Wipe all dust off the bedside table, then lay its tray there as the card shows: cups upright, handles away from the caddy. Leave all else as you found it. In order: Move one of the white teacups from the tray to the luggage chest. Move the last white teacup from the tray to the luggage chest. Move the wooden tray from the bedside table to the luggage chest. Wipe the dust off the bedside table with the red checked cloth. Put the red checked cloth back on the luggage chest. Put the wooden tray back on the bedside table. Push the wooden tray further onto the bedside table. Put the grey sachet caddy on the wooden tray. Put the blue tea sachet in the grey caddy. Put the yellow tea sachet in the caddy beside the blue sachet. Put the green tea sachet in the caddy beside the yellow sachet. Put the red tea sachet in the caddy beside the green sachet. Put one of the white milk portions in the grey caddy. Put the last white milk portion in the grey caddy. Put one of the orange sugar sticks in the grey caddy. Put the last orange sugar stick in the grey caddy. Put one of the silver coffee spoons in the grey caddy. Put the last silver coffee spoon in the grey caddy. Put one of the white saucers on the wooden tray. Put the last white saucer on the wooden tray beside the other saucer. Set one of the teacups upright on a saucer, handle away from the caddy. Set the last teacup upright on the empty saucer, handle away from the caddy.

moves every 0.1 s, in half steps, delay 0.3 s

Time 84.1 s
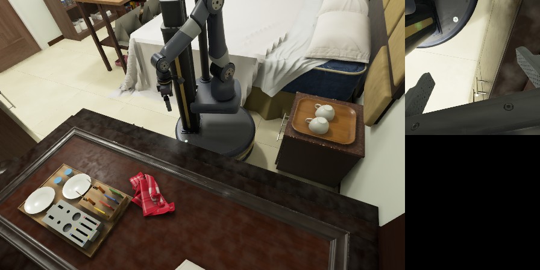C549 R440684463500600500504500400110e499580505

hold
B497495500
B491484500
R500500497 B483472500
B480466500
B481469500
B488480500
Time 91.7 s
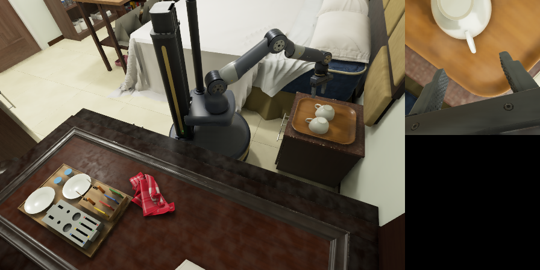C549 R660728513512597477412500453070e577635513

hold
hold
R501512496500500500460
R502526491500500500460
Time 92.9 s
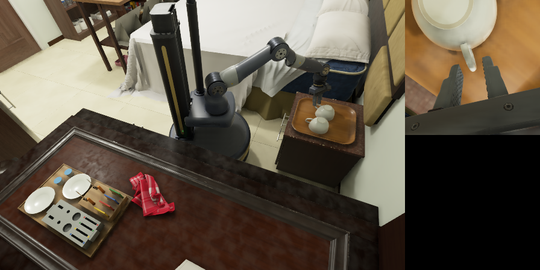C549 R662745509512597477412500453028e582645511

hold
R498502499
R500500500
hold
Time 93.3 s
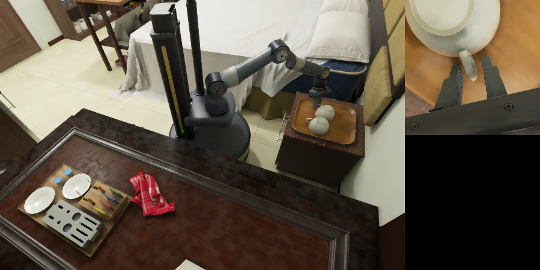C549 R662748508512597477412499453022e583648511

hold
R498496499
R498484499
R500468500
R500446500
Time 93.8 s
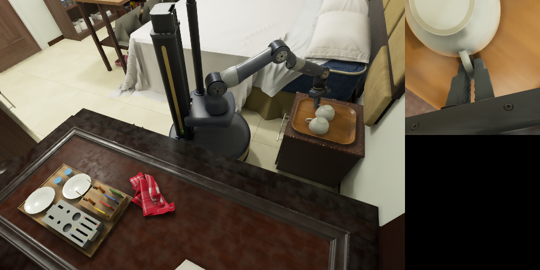C549 R662748508512597477411500453008e583649511

R499430502
R499426502
R500432500
R501446498
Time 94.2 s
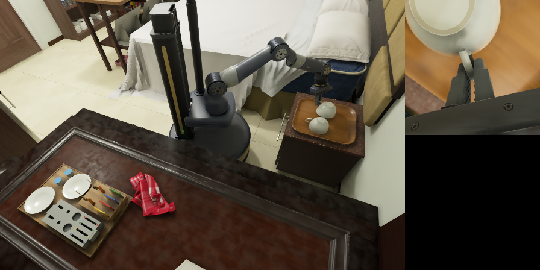C549 R662740508511597477412500453008e582645511

R500462497
R498480499498500499500
hold
hold
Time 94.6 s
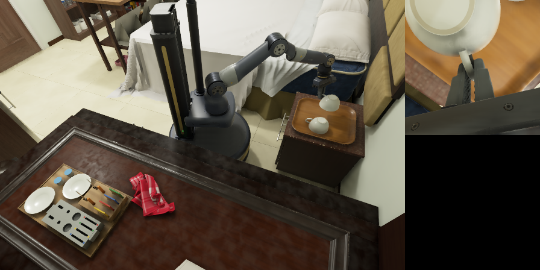C549 R662728508512597477412500453008e578639510

hold
R484494488498502499500
R466492475498504499500
R446488462500508497500
R430488453500512500500
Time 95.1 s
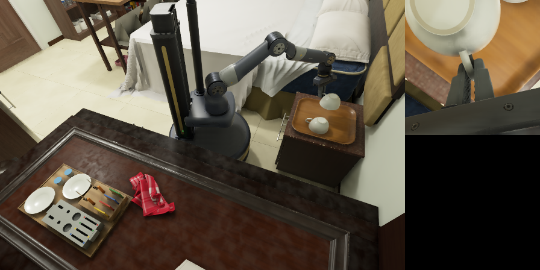C549 R662726508512597477412500453008e578638510

R418488443500514500500
R410490437497514500500
R405488436497516500500
R404488435497516500500
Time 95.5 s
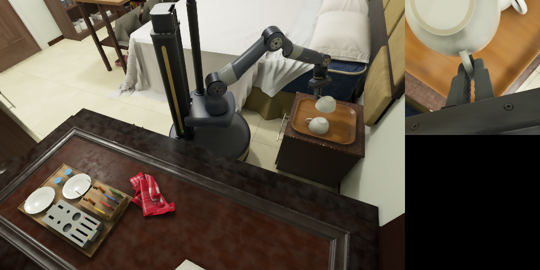C549 R650725499511596476409500460008e568625505

R408488436500514500500
R408486436500514500500
R408486436497516500500
R406486435497516500500
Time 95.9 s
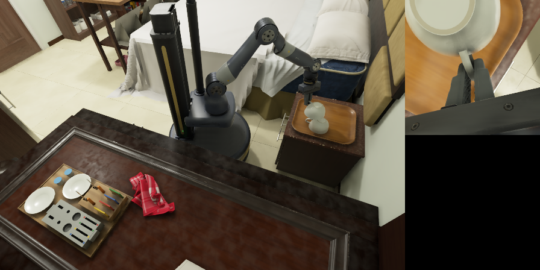C549 R632723487509596474405500469008e559615500

R405486434497516500500
R405486434497516500500
R405486434497516500500
R406488435497514500500
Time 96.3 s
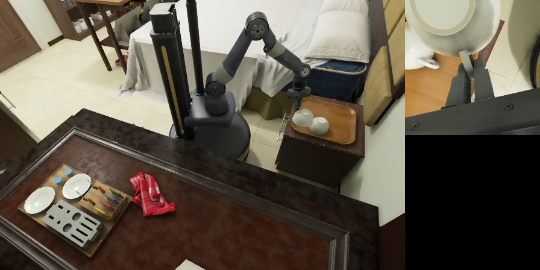C549 R610720471506596473402501481008e544605493

R408488436499514502500
R408488436499516502500
R408490439497516500500
R408492439497514500500
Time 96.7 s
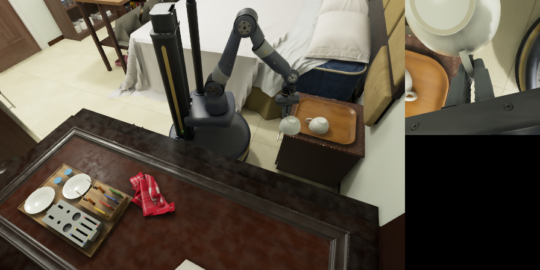C549 R592718458503596472400501491008e534601490

R408492436497514500500
R408490433497516500500
R408488433496516502500
R412486434498514503500
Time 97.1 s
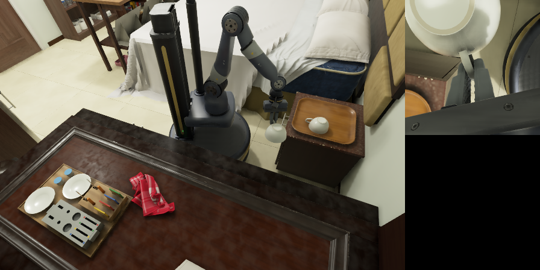C549 R570716443500596472400501504008e520597487

R409486434499516502500
R406486435497516500500
R408488436496514502500
R408490436496514502500
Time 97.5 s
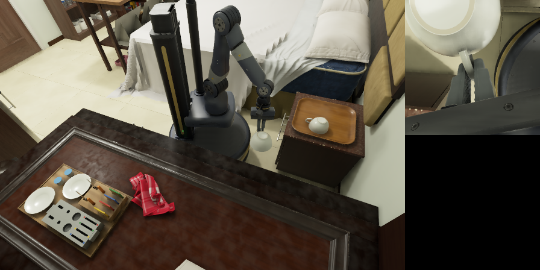C549 R553715430497596471401501514008e514596487

R408490433498516503500
R409490434498516503500
R411488436499516502500
R409486434497514500500
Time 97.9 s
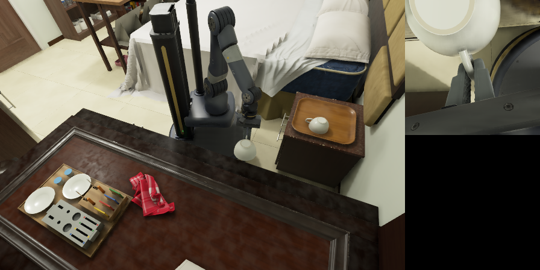C549 R533713417494595471403501525008e508595485

R411488436496514502500
R416496439498514503500
R443520460499510502500
R470544477
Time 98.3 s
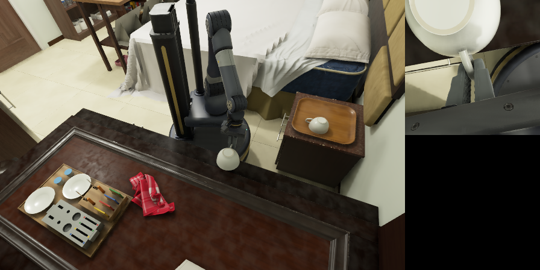C549 R513710403490595472407501536008e505596479

R489546492
R498534499
R503516500
R503504500
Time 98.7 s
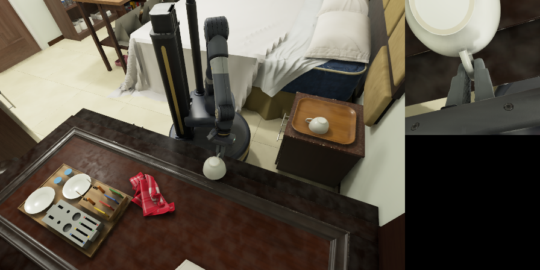C549 R500716394487595472409501543008e503600468

hold
hold
R502502501501500498522
hold
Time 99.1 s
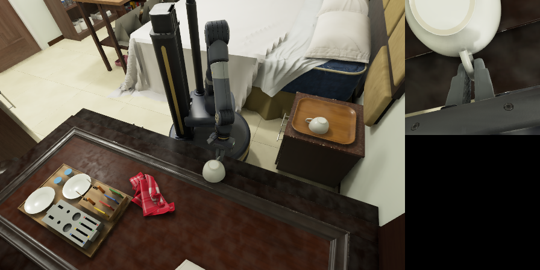C549 R500719394486595471409500542008e503600466

hold
R500496500
R503480502
R508462509
R516444519500498500500
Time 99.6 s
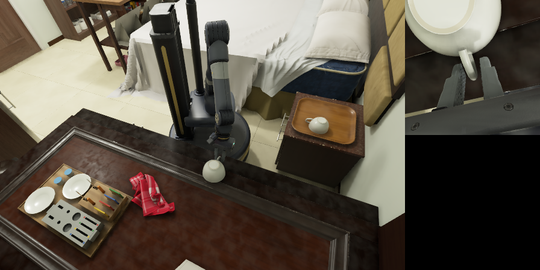C549 R500719394487595472409500542027e503600466

R528438529500494500500
R559460542500484500500
R588488553503476500500
R605508564503470500500
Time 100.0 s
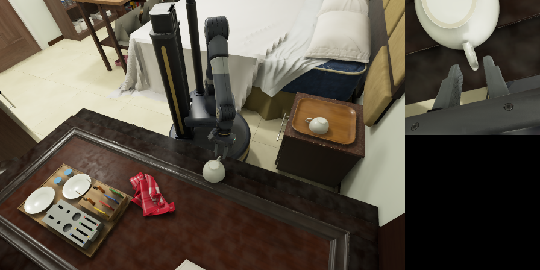C549 R502712396487595472409500542030e503598473

R616518569503468500500
R617520570501466498500
R617520570501466498500
R617520570503466500500
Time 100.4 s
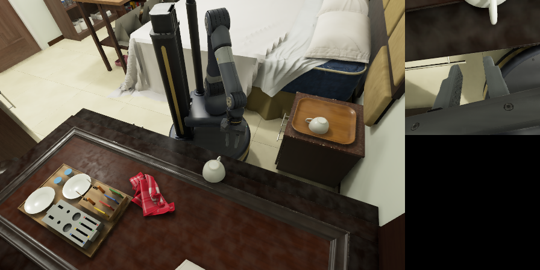C549 R518707407492595470404500527030e505595485

R618522569504466498540
R617522567502466497500
R612520567501464498500
R614522568503464500500
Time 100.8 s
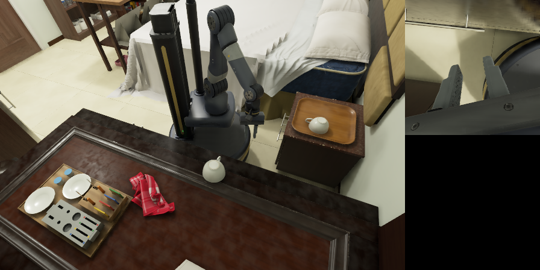C549 R546712424499595470400499499030e511595487

R613522569504466498500
R616524572504466498500
R613524569503466500500
R616522572503466500500
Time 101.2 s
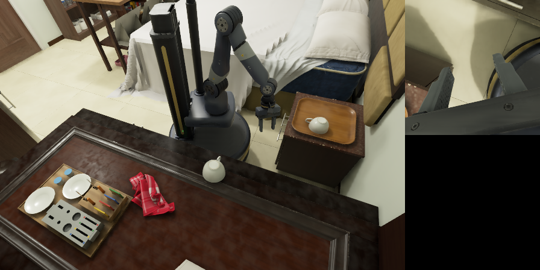C549 R567716437506596471403499477059e518597486

R616520572503466500500
R614520571503466500500
R614522571503466500500
R614520568501466498500
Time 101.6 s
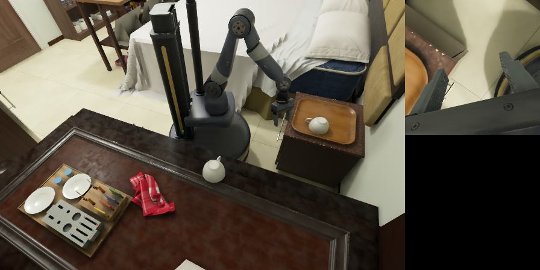C549 R592721453512596475411499454070e532601487

R611518565501468498500
R598514559503472500500
R581512548503476500500
R559510534501482498500
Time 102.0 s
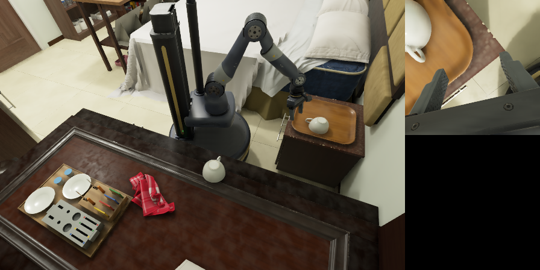C549 R616725468517596480426499433070e548608491

R536506522501488498500
R519502512
hold
hold
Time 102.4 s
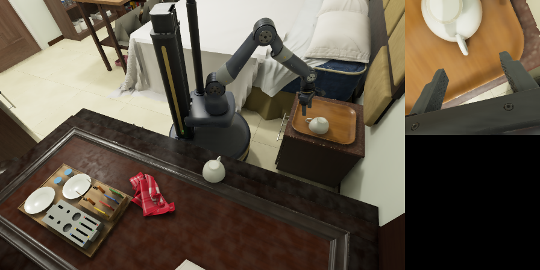C549 R633727479520597484438500421070e558615494

hold
R501514498500498500460
R502530497500498500460
R503548492500500500464
R506558489
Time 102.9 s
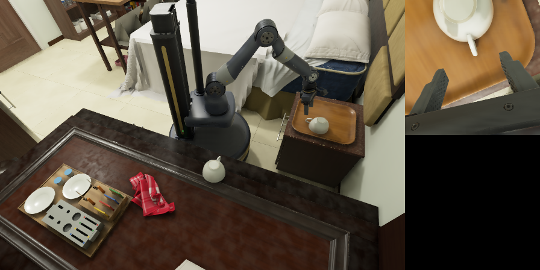C549 R636728480521597485440500420070e560616494

R508562489
R510556490
R508544493
R504532495
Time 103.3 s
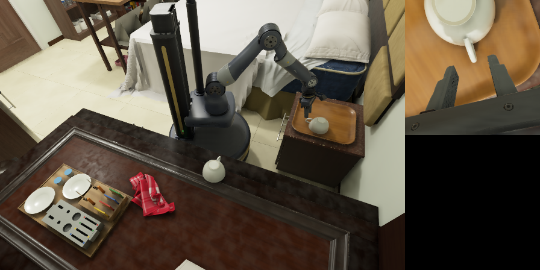C549 R637738479521597485441500419037e565621493

R501516498
R500506500498500499472
R500502500
hold
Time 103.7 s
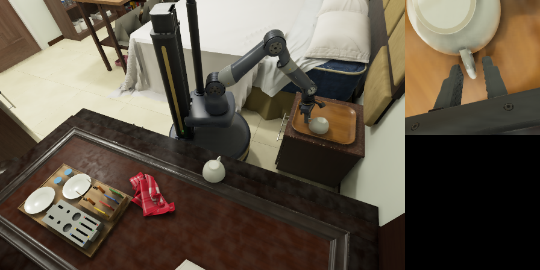C549 R638748477521597485441500419028e571627492

hold
hold
hold
R500496500
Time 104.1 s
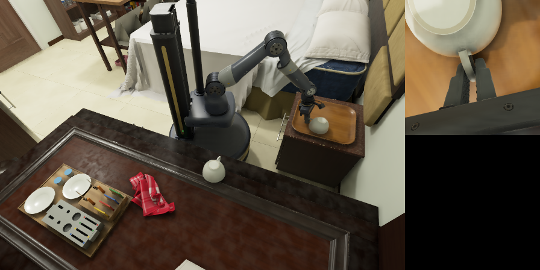C549 R639749477521596484441500419008e572628492

R498484499
R498466499
R500446497
R500432497
R498426499
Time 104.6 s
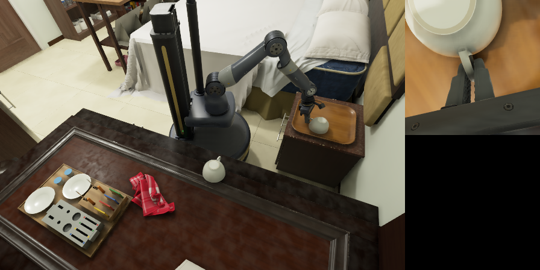C549 R639748477521597484441500419008e571628492

R497428500
R499444502
R502462501
R500480500
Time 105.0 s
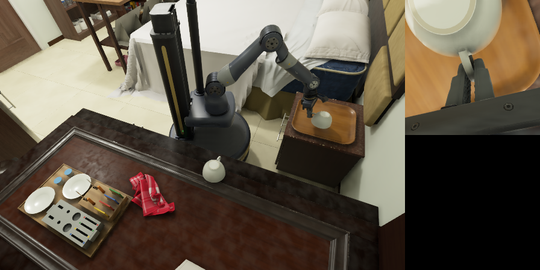C549 R638733477521597485441500419008e563619493

hold
hold
hold
hold
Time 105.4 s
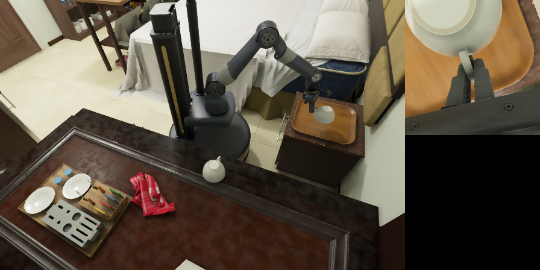C549 R638727477521597484441500419008e561617493

hold
R500498500
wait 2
R486496489500506497500
R471492476500510497500
R453488460498516499500
R438486446498522499500
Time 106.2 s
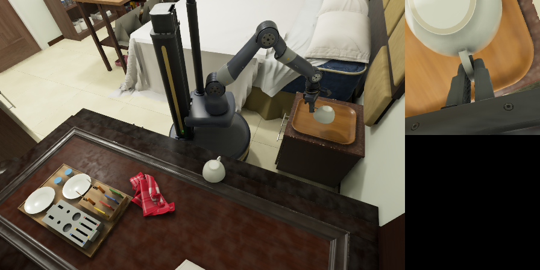C549 R638727477521597484440500420008e561617493

R426486435500526500500
R418486429500528500500
R417484428498530499500
R415482426497530498500
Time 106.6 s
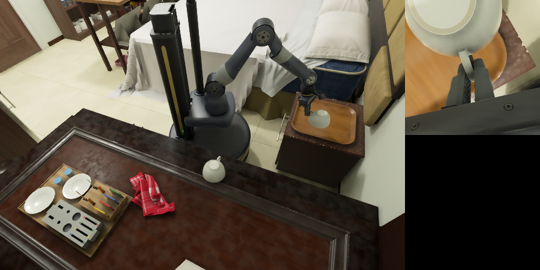C549 R627725467520596481430500429008e555613490

R415482426497530500500
R417484428497530500500
R417486428497530500500
R417488428498530499500
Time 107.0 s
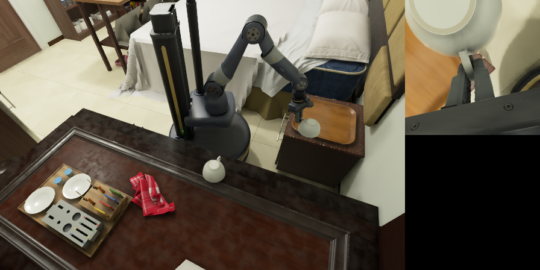C549 R609722451516596477416501446008e545607485

R417488428498530499500
R417484428497530500500
R418484426497530500500
R423486422497528500500
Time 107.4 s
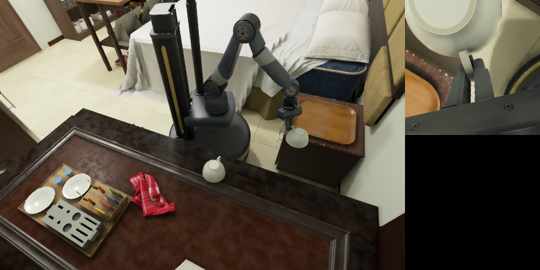C549 R589719434510596474405501469008e533602480

R420488423497528500500
R418486423497530500500
R417484428497530500500
R418484429496530502500
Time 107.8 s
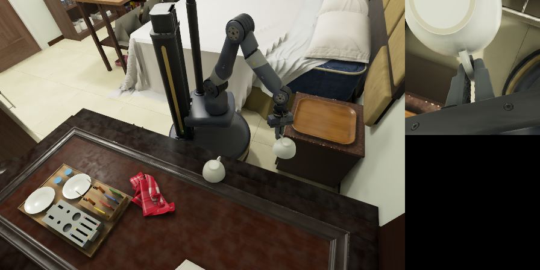C549 R575717419505596472401501487008e528601476

R420486430498530503500
R420488430499530502500
R418486429497530500500
R418484429496530502500
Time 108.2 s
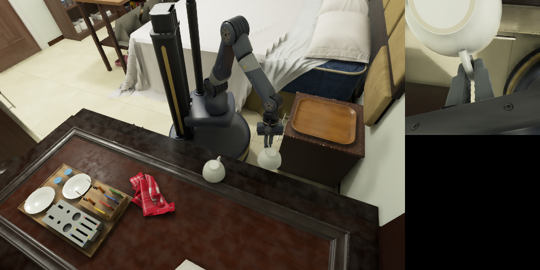C549 R557714404498596470401501510008e522601472

R417484428498530503500
R423490432499526502500
R448518456497518500500
R475542476
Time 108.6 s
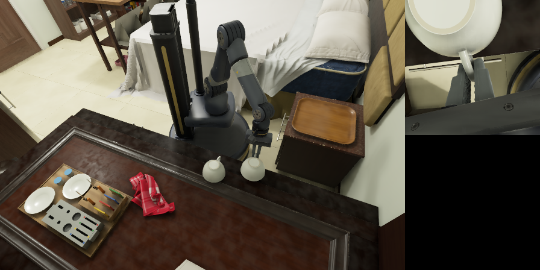C549 R539711388491595471405501532008e517602466

R493546492
R500534497499500502500
R500514500
hold
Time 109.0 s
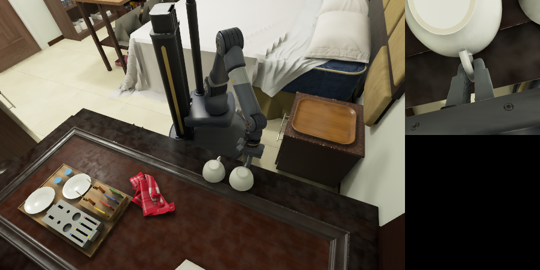C549 R530717380488595472409501542008e515605458

R500500503
hold
R502500501500500500522
hold
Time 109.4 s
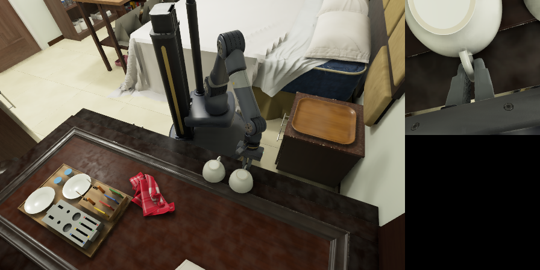C549 R530720380487595471409500542008e516607455

R500498500
hold
R499494502
R501482506
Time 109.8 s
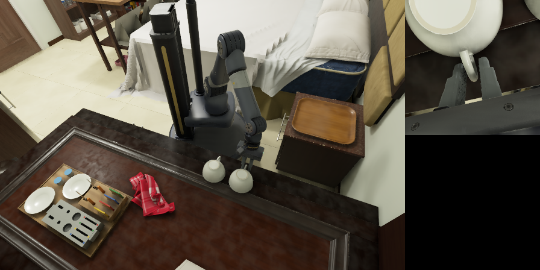C549 R530720380487595471409500542029e517607455

R503464512
R509444522502498501500
R514434531503494502500
R523458542505480506500
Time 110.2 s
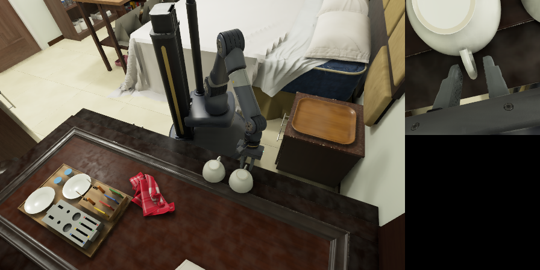C549 R530717381487595471409500542030e516606456

R534488555507466510500
R540508560508458513500
R540514563506456515500
R540516560504458515500
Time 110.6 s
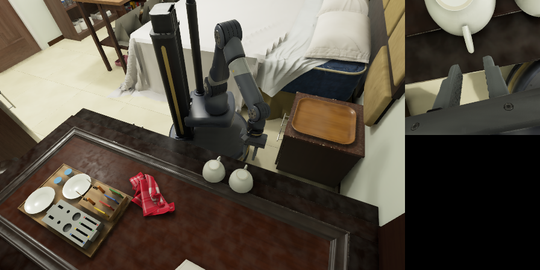C549 R535707390486595472404495529030e515601468

R543514560504458515500
R543512560504456515500
R542512561502456514500
R542514561499458514500
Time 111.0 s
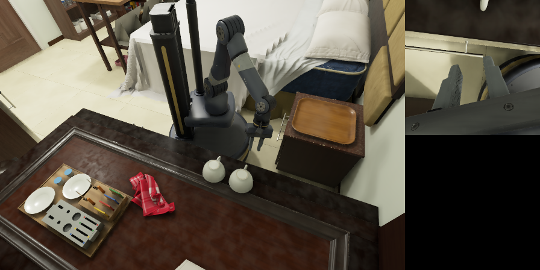C549 R543710402485594471401484501030e517600472

R542514561498458516500
R543516560498458516500
R544516558498458513488
R542516557496456515500
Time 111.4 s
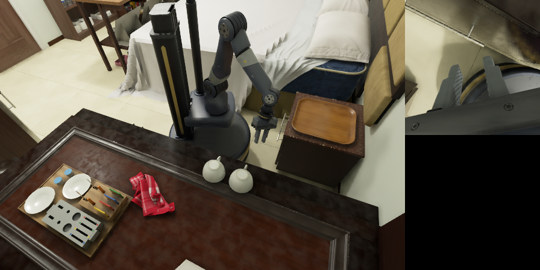C549 R552713415484593466409473469030e520599478

R542514557495456514500
R546516559493458512500
R546516559492458511500
R544516558490456513500
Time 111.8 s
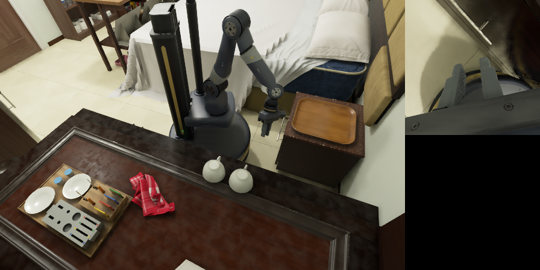C549 R562717429486589457430460441018e525599483

R543516560490456513500
R543514560490458510500
R541514558488458509500
R544514558487458508500
